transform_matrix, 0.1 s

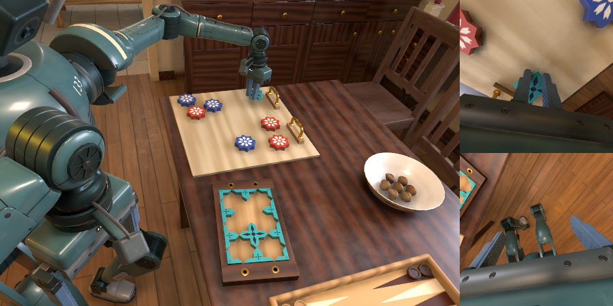R 310 -201 290, 0 0 -100, -18 -98 0, 110. L 370 642 57, 0 0 -100, -84 55 0, 20. Base. Camera 495 -372 701, -13 72 -68, 97 25 8
right matrix: 0.984 -0.181 0.002 0.310 -0.181 -0.984 0.001 -0.201 0.001 -0.002 -1.000 0.290; gripper: 0.110
left matrix: -0.547 -0.837 -0.001 0.370 -0.837 0.547 0.001 0.642 0.000 0.002 -1.000 0.057; gripper: 0.020
base: 0.000 0.000 0.000

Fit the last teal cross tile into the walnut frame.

right matrix: 0.984 -0.180 0.002 0.310 -0.180 -0.984 0.002 -0.201 0.001 -0.002 -1.000 0.290
left matrix: -0.597 -0.802 -0.001 0.377 -0.802 0.597 0.002 0.595 0.000 0.002 -1.000 0.070; gripper: 0.012
